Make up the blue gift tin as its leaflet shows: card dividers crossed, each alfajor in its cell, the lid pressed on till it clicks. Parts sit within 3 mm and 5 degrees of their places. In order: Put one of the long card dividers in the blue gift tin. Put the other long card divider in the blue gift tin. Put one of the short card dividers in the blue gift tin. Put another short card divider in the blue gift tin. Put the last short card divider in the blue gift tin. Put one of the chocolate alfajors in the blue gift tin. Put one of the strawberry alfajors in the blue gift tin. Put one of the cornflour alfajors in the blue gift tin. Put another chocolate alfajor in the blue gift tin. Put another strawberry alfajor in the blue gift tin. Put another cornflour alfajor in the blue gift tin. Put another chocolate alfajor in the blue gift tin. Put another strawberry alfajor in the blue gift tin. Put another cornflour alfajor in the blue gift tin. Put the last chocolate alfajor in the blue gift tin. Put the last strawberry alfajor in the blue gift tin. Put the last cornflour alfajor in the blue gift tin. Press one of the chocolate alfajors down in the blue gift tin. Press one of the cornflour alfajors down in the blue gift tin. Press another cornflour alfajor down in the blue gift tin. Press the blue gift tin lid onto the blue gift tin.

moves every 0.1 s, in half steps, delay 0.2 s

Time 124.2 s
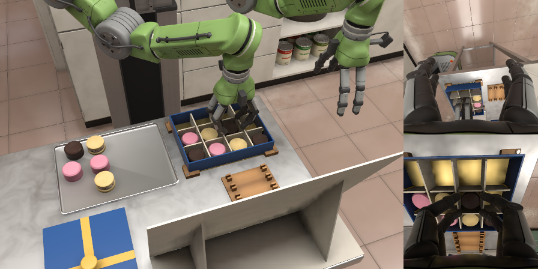C548 R524676421500600500595500532037t519474646i518526646m482526646r482473646e456633454 L584651426500600500515500401126t519573647i518426646m482426646r482574646e534616477

hold
hold
Ri500501500
Ri500501500
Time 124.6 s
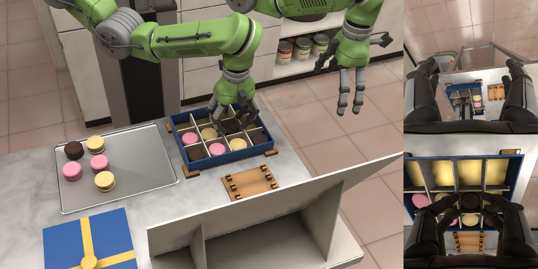C548 R524676421500600500595500532039t518472647i518527646m482528647r482472646e456633454 L584651426500600500515500401126t519573647i518426646m482426646r482574646e534616477

hold
hold
R496490501
R492482500
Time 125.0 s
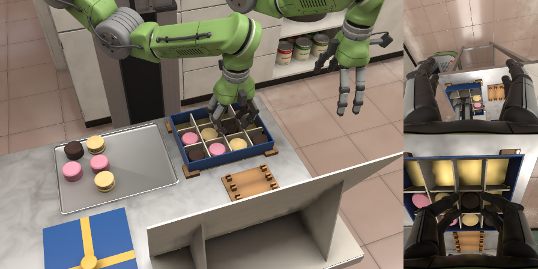C548 R524676421500600500595500532040t518472647i518528646m482528647r482472646e456633454 L584651426500600500515500401126t519573647i518426646m482426646r482574646e534616477

R479482493
R461486490
R446486484502500500500
R433486480
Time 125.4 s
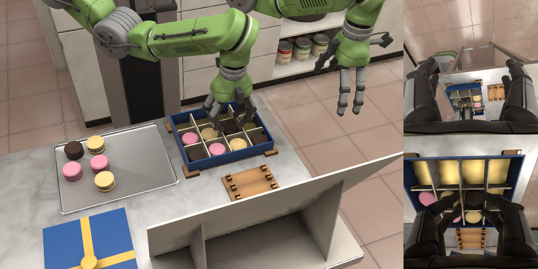C548 R521673420500600500595500532040t518472647i518528646m482528647r482472646e455633454 L585651426500600500515500401126t519573647i518426646m482426646r482574646e534616477

R419492475
R410498473500500502500
R404500469
R402502469
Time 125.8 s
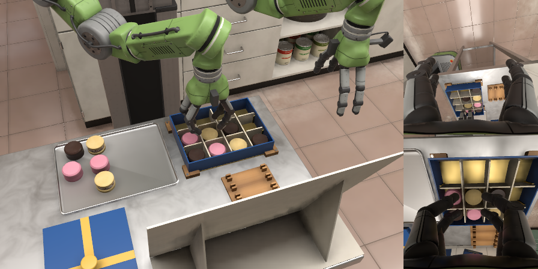C548 R506671415501600500595499532040t518472647i518528646m482528647r482472646e446634455 L584651426500600500515500401126t519573647i518426646m482426646r482574646e534616477

R400502469
R402502469
R402502469
R400502469
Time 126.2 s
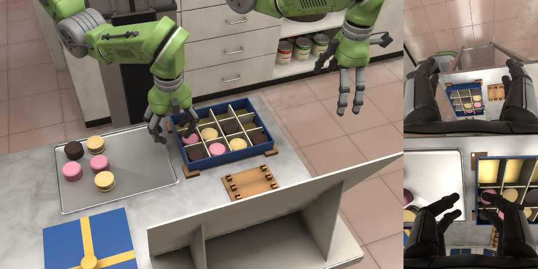C548 R485671408501600500595499532040t518472647i518528646m482528647r482472646e433635457 L584651426500600500515500401126t519573647i518426646m482426646r482574646e534616477

R402502469
R402502469
R408502472
R416502474
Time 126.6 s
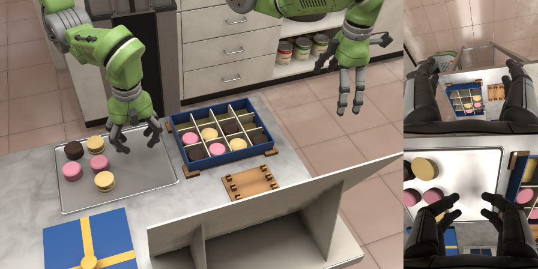C548 R467671402501600500595499532040t518472647i518528646m482528647r482472646e424635461 L584651426500600500515500401126t519573647i518426646m482426646r482574646e534616477

R431502479
R450502485
R467500491
R477500493
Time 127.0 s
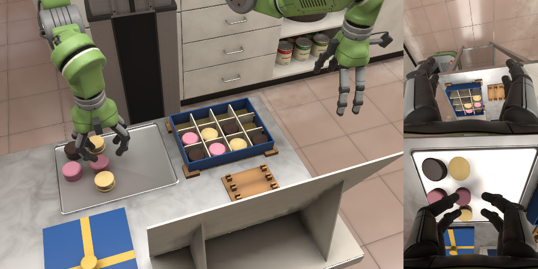C548 R450672397501600500595499532040t518472647i518528646m482528647r482472646e420635463 L584651426500600500515500401126t519573647i518426646m482426646r482574646e534616477

hold
hold
hold
hold
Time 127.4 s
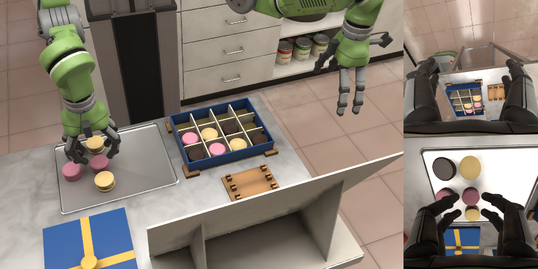C548 R445672395500600500595500532040t518472647i518528646m482528647r482472646e419635463 L584651426500600500515500401126t519573647i518426646m482426646r482574646e534616477

hold
R498508502
R498518502
R497530503e496510507
R498538502e496510509
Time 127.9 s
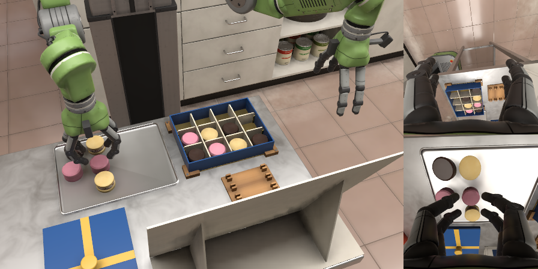C548 R445673395500600500595500532040t518472647i518528646m482528647r482472646e419635463 L584651426500600500515500401126t519573647i518426646m482426646r482574646e534616477

R498534502e498512508
R500524502e499514504 Le500498498
hold
hold
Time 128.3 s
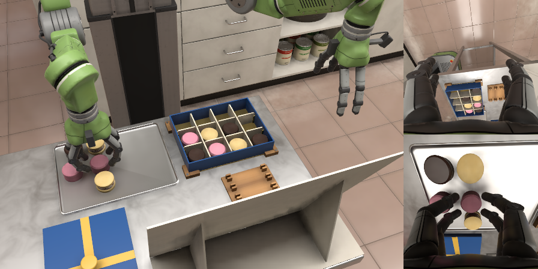C548 R444680395500600500595500532040t518472647i518528646m482528647r482472646e419637464 L584651426500600500515500401126t519573647i518426646m482426646r482574646e534616477

R498500502
Rt500504500i500497500m500497500r500502500
Rt500509500i500492500m500491500r500508500
Rt500507500i500494500m500494500r500506500
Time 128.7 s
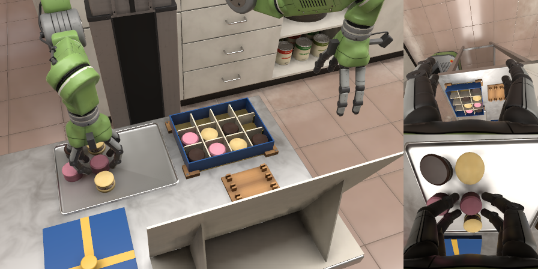C548 R445681395500600500595500532040t518472647i518528646m482528647r482472646e419638465 L584651426500600500515500401126t519573647i518426646m482426646r482574646e534616477

Rt500505498i500492498m500492497r500508498
Rt500510496i500485495m500484494r500515495
Rt500516493i500478491m500476490r500523491
R500496502
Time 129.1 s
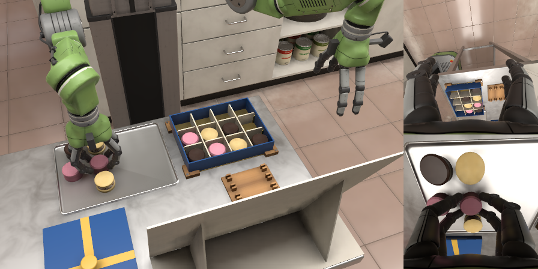C548 R445682395500600500595500532028t518479647i518522647m482523647r482477647e419638465 L584651426500600500515500401126t519573647i518426646m482426646r482574646e534616477

R500486502t500514495i500481493m500479492
R498474502
R498454502
R498440502m500479492e502464492
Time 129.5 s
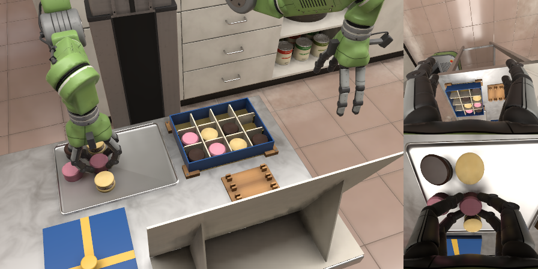C548 R445681395500600500595500532022t519481645i518519645m482520646r482480645e419638465 L584651426500600500515500401126t519573647i518426646m482426646r482574646e534616477

R500448502
R500466502
R498484502
hold
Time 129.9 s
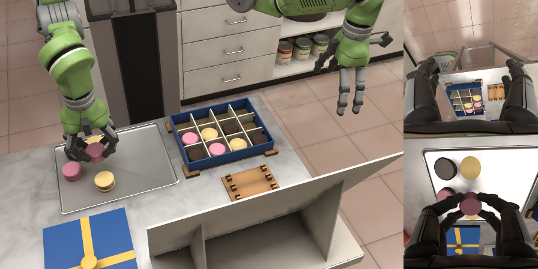C548 R445670395500600500595500532022t519481645i518519645m482520645r482480645e419632463 L584651426500600500515500401126t519573647i518426646m482426646r482574646e534616477

hold
hold
R511498506
R526500512
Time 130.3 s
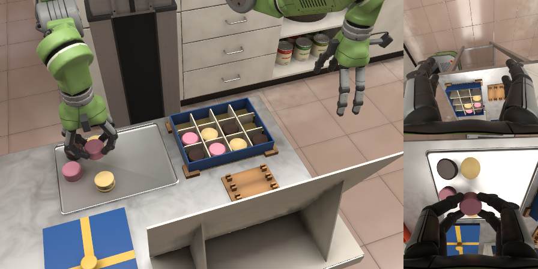C548 R444668395500600500595500532022t519481645i518519645m482520645r482480645e419630463 L584651426500600500515500401126t519573647i518426646m482426646r482574646e534616477

R544500515
R557500520
R574500526
R588500531
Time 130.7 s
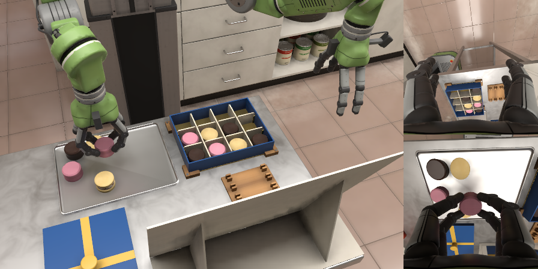C548 R450668397500600500595500532022t519481645i518519645m482520645r482480645e420631463 L584651426500600500515500401126t519573647i518426646m482426646r482574646e534616477

R595500532
R599500535
R601500536500502498500
R601500536
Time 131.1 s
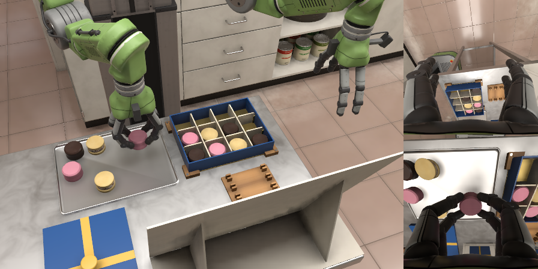C548 R471669404499600500595501532022t519481645i518519645m482520645r482480645e425632461 L584651426500600500515500401126t519573647i518426646m482426646r482574646e534616477

R601500536
R601500536
R599500535
R599500535
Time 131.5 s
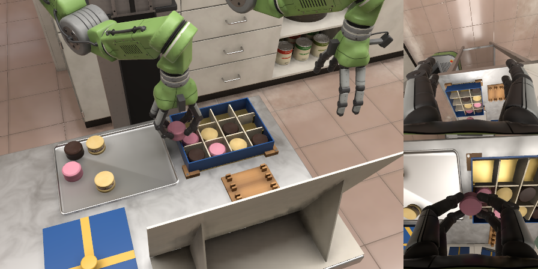C548 R493669411499600500595501531022t519481645i518519645m482520645r482480645e436633457 L584651426500600500515500401126t519573647i518426646m482426646r482574646e533616477

R599498535
R599498533
R595498532t498513495i501482493m501480492r501521491
R586498530i501482493m501480492r501521491
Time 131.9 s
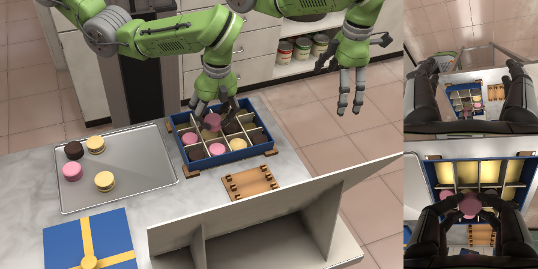C548 R515669419499600500595501531021t520481645i518519645m482519645r482480645e450632454 L584651426500600500515500401126t519573647i518426646m482426646r482574646e533616477

R568498525i501482493m501480492r501521491
R550498517i501482493m501480492r501521492
R530498511i501482493m501480492r501521492
R517498508i501482493m501480492r501521492
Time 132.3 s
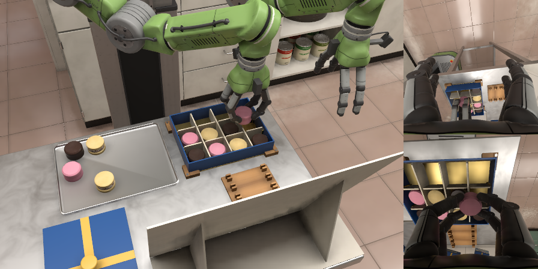C548 R533670425499600500595501531021t519481645i518519645m482520645r482480645e464628453 L585651426500600500515500401126t519573647i518426646m482426646r482574646e533616477

R507504504i501482493m501480492r501521492
R502508500498500498500i501482493m501480492r501521492
R498516502i501482493m501480492r501521492
R498518502i501482493m501480492r501521492
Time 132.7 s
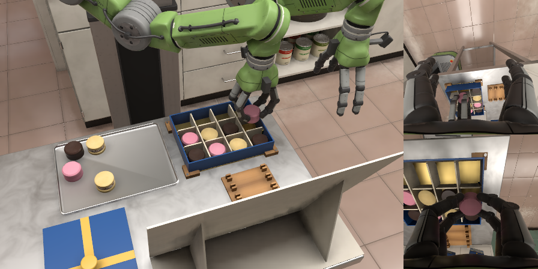C548 R537671426499600500595501531021t519481645i518519645m482520645r482480645e467626453 L584651426500600500515500401126t519573647i518426646m482426646r482574646e533616477

R496518501i502482493m502480492r501521491
R496514501t499509497i501486495m501485495r501516494
Rt500503499i500495499m500495499r500506499
Rt500499500i500501500m500501500r500499500
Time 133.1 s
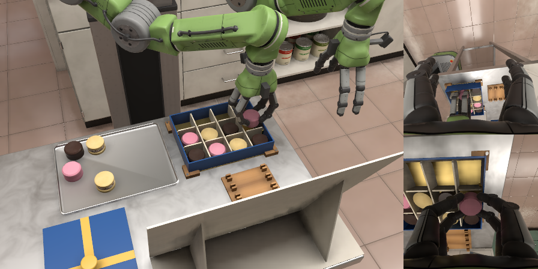C548 R537675426500600500595500531021t519481645i518519645m482520645r482480645e467628454 L585651426500600500515500401126t519573647i518426646m482426646r482574646e533616477

Rt500499500i500501500m500501500r500499500
Rt500498500i500502500m500501500r500499500
Rt500498500i500502500m500502500r500498500
Rt499495500i500505500m500504500r500496500
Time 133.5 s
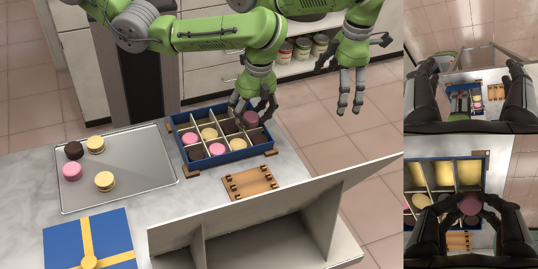C548 R537675426500600500595500531025t519480646i518520646m482522646r482478646e466628454 L584651426500600500515500401126t519573647i518426646m482426646r482574646e533616477

Rt499493500i500506500m500506500r500494500
Rm500504500
Rt500497501i500503501r500498501
Rm500502501
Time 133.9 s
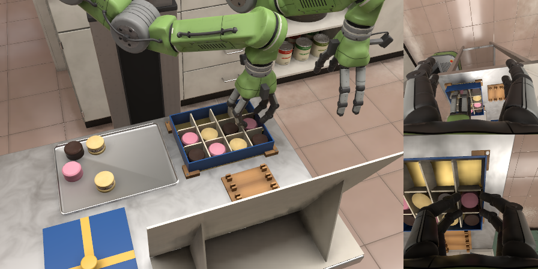C548 R537675426500600500595500531036t519474646i518525646m482525646r482474646e466628454 L584651426500600500515500401126t519573647i518426646m482426646r482574646e533616477

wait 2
Ri500501501
hold
Ri500502500
Ri500502500
Re507512497
R496492499m500501500
R490484498
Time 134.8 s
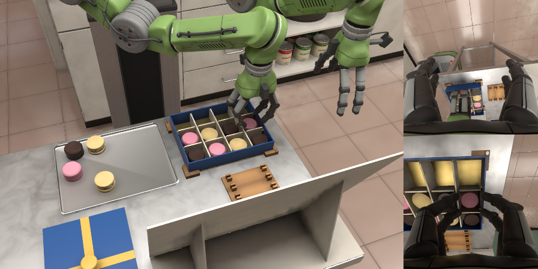C548 R537675426500600500595500531039t519472647i518527647m482528647r482473647e466628454 L584651426500600500515500401126t519573647i518426646m482426646r482574646e533616477

R475482491
R457488483i500499500
R442490475
R433490469m500499500
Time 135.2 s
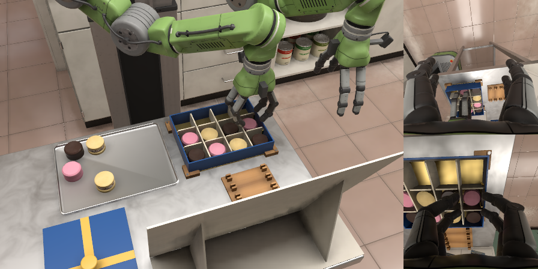C548 R535673425500600500595500531040t519472647i518528647m482528647r482473647e465630453 L585651426500600500515500401126t519573647i518426646m482426646r482574646e533616477

R420494463502498502500
R411498457
R409500456500500502500
R407500456
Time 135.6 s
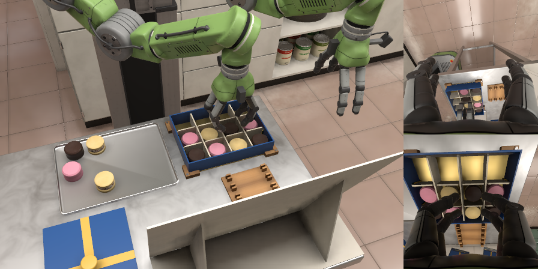C548 R521671418500600500595500532040t519472647i518528647m482528647r482473647e456633452 L584651426500600500515500401126t519573647i518426646m482426646r482574646e533616477

R405500455
R405502457
R405502457
R405502455
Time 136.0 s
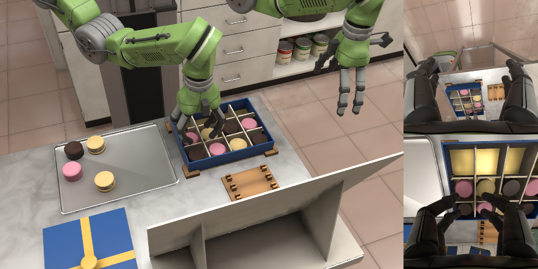C548 R501671408500600500595500532039t519472647i518528647m482528647r482473647e443636452 L584651426500600500515500401126t519573647i518426646m482426646r482574646e534616477

R407500456
R407500456
R407502456
R407502456
